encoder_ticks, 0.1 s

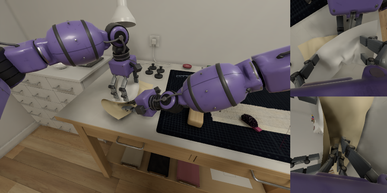R joints 130 42 -117 105 -30 -15 45, 591 218 38, 29 82 -48, -16 -46 -87, 3. L joints 100 76 -58 98 -87 90 -54, 626 219 93, 7 -8 -99, -98 18 -9, 128. Torso joints 394. Camera 197 23 430, 75 21 -63, 26 -96 0
3530,2521,716,3239,1706,1876,2557,3,3190,2908,1383,3162,1061,3074,1428,128,394

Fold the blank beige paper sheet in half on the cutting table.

3530,2521,716,3239,1706,1876,2557,7,3190,2908,1384,3162,1061,3074,1428,127,394
